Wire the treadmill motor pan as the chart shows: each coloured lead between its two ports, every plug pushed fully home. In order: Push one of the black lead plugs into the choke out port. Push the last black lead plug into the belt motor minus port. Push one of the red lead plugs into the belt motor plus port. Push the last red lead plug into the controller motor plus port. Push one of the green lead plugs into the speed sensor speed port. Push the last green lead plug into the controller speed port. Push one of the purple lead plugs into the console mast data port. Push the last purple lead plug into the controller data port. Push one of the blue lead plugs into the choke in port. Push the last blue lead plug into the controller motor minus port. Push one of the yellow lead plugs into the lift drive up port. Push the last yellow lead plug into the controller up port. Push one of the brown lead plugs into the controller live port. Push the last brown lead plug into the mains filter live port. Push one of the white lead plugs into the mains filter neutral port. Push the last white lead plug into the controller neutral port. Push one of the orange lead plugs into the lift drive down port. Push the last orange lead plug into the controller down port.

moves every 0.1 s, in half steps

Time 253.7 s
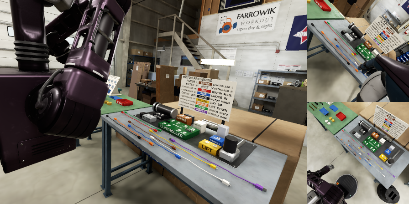C514 R426526403501600500565499576081t513490603i518589604m503589605r489590602l476588586e469458359

hold
Rm500499500
Ri498500500m500484499r500491501l500498501
Ri496500500m500463488r500464495l502480506
Ri496500500m501452468r502446473l505455497
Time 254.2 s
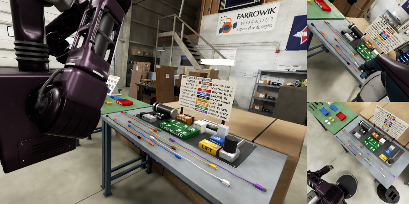C514 R426526403501600500565499576074t513490603i515589604m503563600r489567602l477577590e469458359

Ri497500500m502463463r502455456l506448474
Rm502483472l504465460
Rr501496480
Rm500498494l500499487
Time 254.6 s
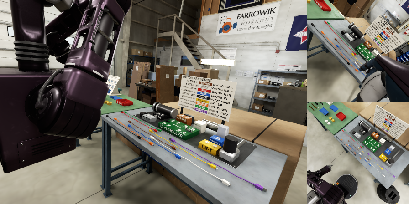C514 R426526403501600500565499576061t513489603i513589604m505537566r492533560l482532553e469458359

Rm500500496r500500498l501500498
R500498500r500501496l500501498
R500488500r500500498l501500498e500488500
R498476501r500500498e500476500
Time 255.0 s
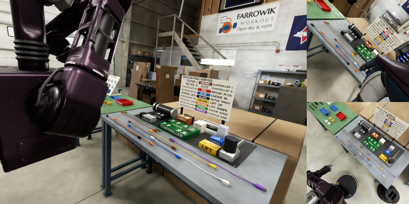C514 R426524403501600500565499576061t513489603i513589604m505537563r492534557l482532551e469458359

R498466501r500500499l500500499e498464501
R498458501e500460500
R500446500e503456497
R500448500e501456497
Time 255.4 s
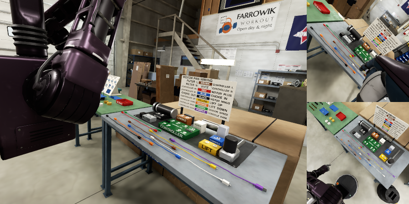C514 R426515403501600500565499576061t513489603i513589604m505537563r492534556l482533550e469450359

R500456500e500456500
R499456503e500456500
R499456503e500456500
R498458501e500456500
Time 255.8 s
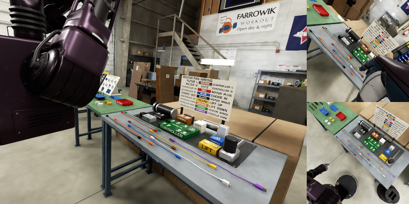C514 R426506403501600500565499576061t513489603i513589604m505537563r492534556l482533550e469441358

R500458500e500456500
R500458500e500456500
R500456500e500456500
R498456501e500456500
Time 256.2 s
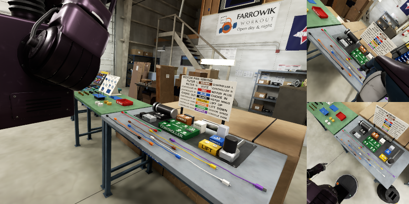C514 R426497403501600500565499576061t513489603i513589604m505537563r492534556l482533550e469432358

R498456501e500456500
R498458501e500458500
R500460500e500458500
R500458500e500458500
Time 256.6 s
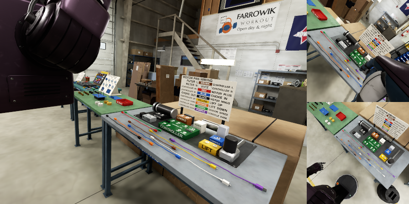C514 R426488403501600500565499576061t513489603i513589604m505537563r492534556l482533550e469423358

R501458502e501458502
R499458503e501458502
R498460501e498456501
R498466501e497456503
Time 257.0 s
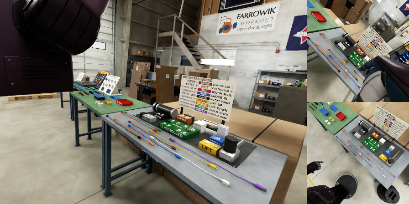C514 R426480403501600500565499576061t513489603i513589604m505537563r492534556l482533550e469414359

R500476500e497466503
R500488500e499482503
hold
hold
hold
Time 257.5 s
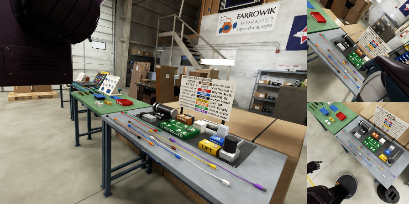C514 R426478403501600500565499576061t513489603i513589604m505537563r492534556l482533550e468410359

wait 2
R498502501501500502500
R495504504500500506500
R491506505498500513500
R487508506498502520500e524514518
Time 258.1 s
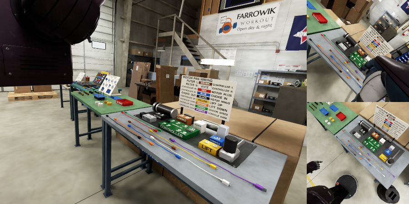C514 R425478403496600500565502576061t513489603i513589604m505537563r492534556l482533550e470410360

R485512507498502526500e532520521
R479514507496502533500e537526526
R475514508495504537500e542530529
R471514509493506544500e548538533
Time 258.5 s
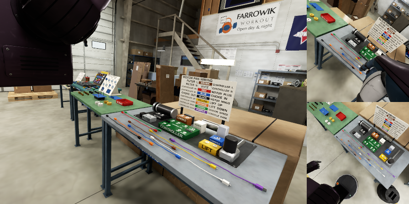C514 R420481404475597498565518574061t513489603i513589604m505537563r492534556l482533550e477415365

R469514508490508549500e555546535
R466512506488510556500e558554537
R464508507487512560500e562564537
R464502507482516564500e564574537
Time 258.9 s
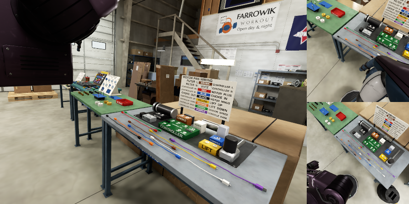C514 R412483406441580494557547567061t513489603i513589604m505537563r492534556l482533550e489426372

R464496507479518567500e563584535
R466492506474520571500e562594531
R471488509469522577500e563608526
R478482511466524578500e559618521
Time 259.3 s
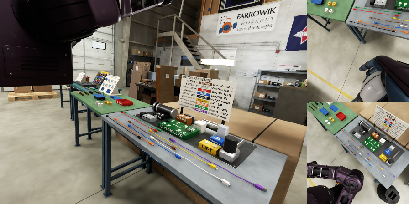C514 R405480407409541494533580549061t513489603i513589604m505537563r492534556l482533550e501444379

R487476512462526581500e553630515
R497476516458526580500e547632504
R506476519453524584500e538640494
R517478522449524585500e531648484
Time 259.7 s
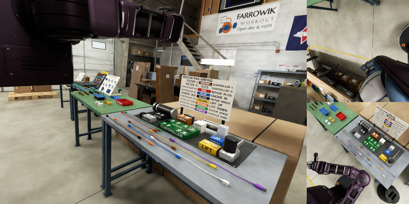C514 R403473411402485509487597520061t513489603i513589604m505537563r492534556l482533550e511471380

R537488530449524585500e527652466
R558508545449528585500
R575528552448530583500
R585552551450534581500
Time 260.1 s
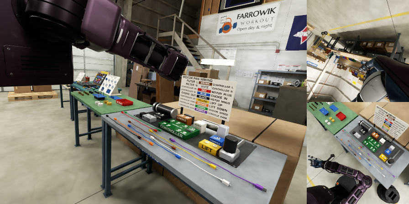C514 R415472420430441539434575496061t513489603i513589604m505537563r492534556l482533550e515501371

R590574547449536579500
R591594537450538574500
R593614523449540572500
R590628505450542568500e474592382
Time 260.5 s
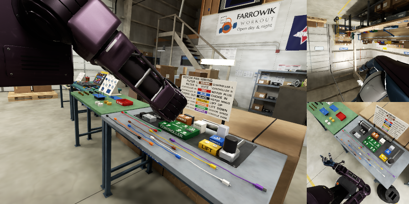C514 R436490429479436574404529499061t513489603i513589604m505537563r492534556l482533550e512527350

R582642487451544564500e473572381
R574648469453544557500e469556382
R567656452452544555500e457550375
R555654435452544548500e456536380
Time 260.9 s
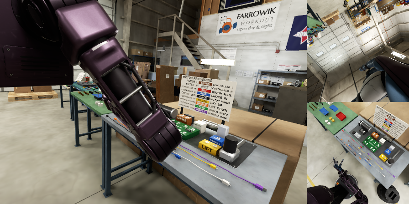C514 R454520424527467590404491525061t513489603i513589604m505537563r492534556l482533550e505540325

R541648418454542542500e455522384
R531642404455542537500e457510388
R524630396458540534500e459500395
R516616390459538530500e462492405
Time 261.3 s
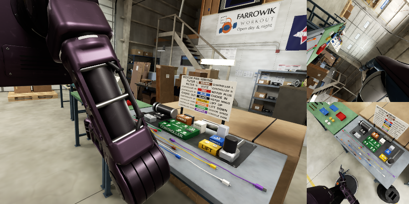C514 R463550405556506582420479556061t513489603i513589604m505537563r492534556l482533550e496543303

R508600386461534523500
R502586386464530520500
R500572391467528516500
R497560398471526513500
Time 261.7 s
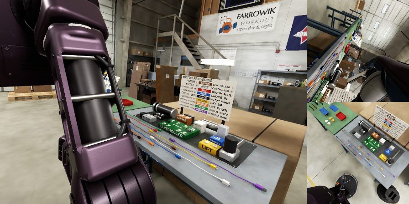C514 R465570381569535563438484577061t513489603i513589604m505537563r492534556l482533550e490539286

R495548405473522508500
R495538416477518507500
R495528430481516506500
R495520443483512505500
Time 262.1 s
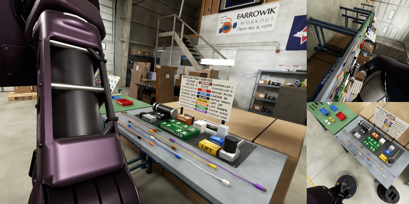C514 R464578362574548547449494586061t513489603i513589604m505537563r492534556l482533550e487534277

R495514456486510502500
R497510470492506500500
R498506486496504501500
hold
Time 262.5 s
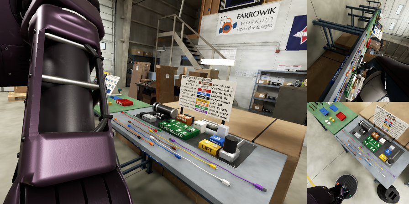C514 R463581355575552540454499589061t513489603i513589604m505537563r492534556l482533550e485532273

hold
hold
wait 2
R500498506
hold
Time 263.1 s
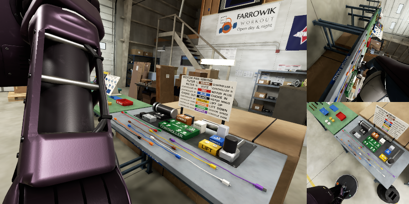C514 R463581355575552540454499589061t513489603i513589604m505537563r492534556l482533550e485532273

R499500504
hold
hold
R502490499498516501500t500502501i500498501
R508482498497532503500t500512501i500489501
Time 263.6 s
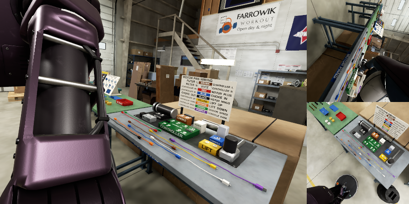C514 R464580355578553534460500592060t513490604i513588604m505537563r492534556l482533550e484532273

R513486494497540505500e451512490
R518496490497540505500t500513500i500487500e440506483
R521504487497540505500t500510500i500488500e430500478
R522506485499540504500t500512500i500487500e423498480
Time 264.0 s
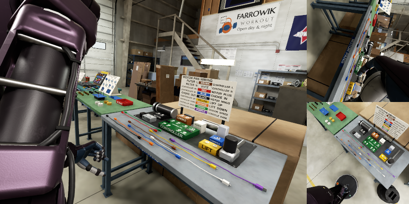C514 R468579351582557510487500599036t513506605i513571605m505537563r492534556l482533550e472534271

R521508485499540504500t500513500i500487500e418498486
R521510487499540504500t500511500i500490500e414498491
R520510490499540504500t500509500i500496500e410498501
R522512489501540504500t500498500e412500507
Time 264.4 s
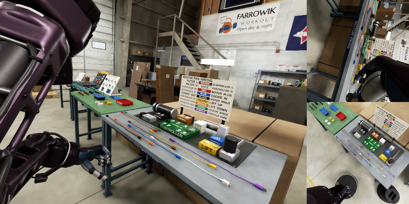C514 R472581347579559488515500599018t513518605i513560605m505537563r492534556l482533550e455533269

R522512489501540504500t501508498i501488497m500500498r500500499l500500499e429504516
R524512488501542504500t500502500i500498500m500500499r500500499l501500500e450510522
R524510488501542504500t501515497i501488497m500500499l500500499e473516527
R524512488501540504500t499499500i499504501m500500501r500500501l500500501e484520528
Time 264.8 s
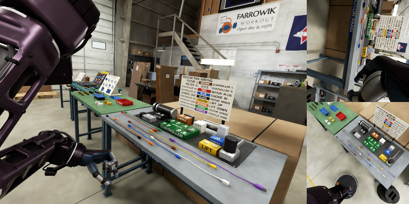C514 R477584343571562466543500590007t513525603i514552604m505537562r492534555l482533550e445535273

R524512488501540504500t499498501i499504501
R522512489501538504500
R513506496501524502500t500497501
R506502500
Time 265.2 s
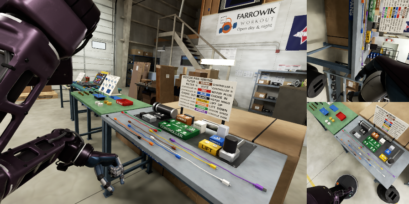C514 R480586341561564453561500579014t512521605i513558605m505537562r492534556l482533551e441538278

R501500502l500500499
hold
hold
B501501500
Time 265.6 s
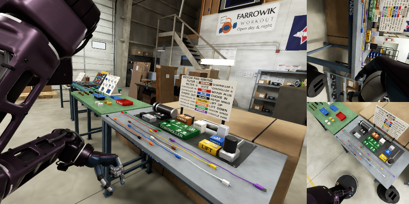C514 R480586341561564453561500579015t513521605i513558605m505537562r492534556l482533550e441538278

B505505499
B510510498
B515516496
B521522495
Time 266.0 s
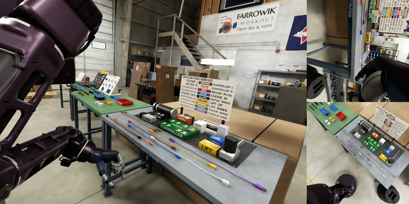C514 R480586347561564453562500579015t513521605i513558605m505537562r492534556l482533550e440538284

B526527494
B530532493
B534536492
B539540491
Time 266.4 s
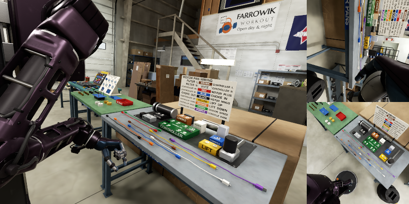C514 R478586364560564451563500577015t513521605i513558605m505537562r492534556l482533550e437538301

B542543490
B544546490
B548550489
B550551489
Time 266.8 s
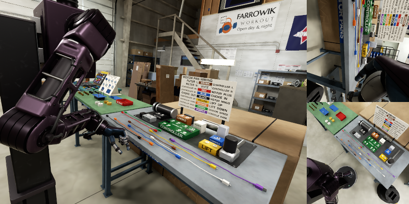C514 R477586390558564449566500575015t513521605i513558605m505537562r492534556l482533550e434538327

B551552488
B551553488
B551554488
B551553489
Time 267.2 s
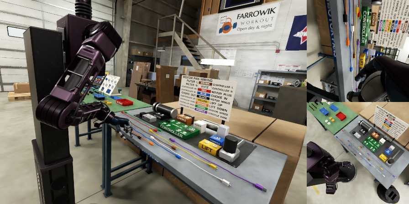C514 R476586419556564447568500573015t513521605i513558605m505537562r492534556l482533550e431538357

B550552489
B549550489
B547549489
B544545490
